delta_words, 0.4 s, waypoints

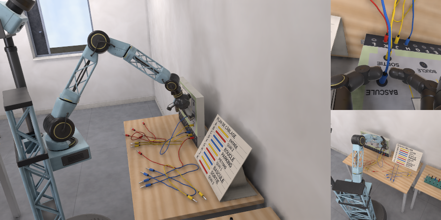R 104 684 1576, 34 92 22, -35 -10 93, 11, tips 0 -18 158, 30 122 159, 0 16 161, -30 125 157. Base. Camera 888, -3 37 93, 100 7 0

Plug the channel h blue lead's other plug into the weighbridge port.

R left 9 up 12 ccw 1 open 5t500497499i500503497m500502500r500500500 B500500500
